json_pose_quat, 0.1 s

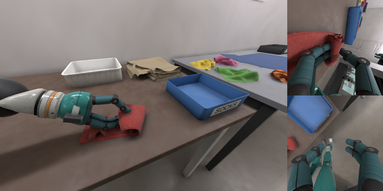R 415 -316 281, 0 1 -100, -20 -98 -1, 55, tips 0 -37 145, 12 35 147, -12 35 147. L 388 101 46, 37 -81 -46, 20 -41 89, 17, tips 0 18 146, 12 -16 147, -12 -16 147. Base. Head 8 35. Camera 195 12 258, 81 11 -57, 14 -99 0
{"right": {"position": [0.415, -0.316, 0.281], "rotation": [0.004, -0.995, 0.099, 0.000], "gripper": 0.055, "thumb": [0.000, -0.037, 0.145], "index": [0.012, 0.035, 0.147], "middle": [-0.012, 0.035, 0.147]}, "left": {"position": [0.388, 0.101, 0.046], "rotation": [0.510, 0.832, 0.187, 0.110], "gripper": 0.017, "thumb": [0.000, 0.018, 0.146], "index": [0.012, -0.016, 0.147], "middle": [-0.012, -0.016, 0.147]}, "base": [0.000, 0.000, 0.000], "head": [0.139, 0.611]}

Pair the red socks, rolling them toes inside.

{"right": {"thumb": [0.000, -0.037, 0.146]}, "left": {"position": [0.387, 0.103, 0.051], "gripper": 0.027, "thumb": [0.000, 0.023, 0.145], "index": [0.012, -0.021, 0.147], "middle": [-0.012, -0.021, 0.147]}}
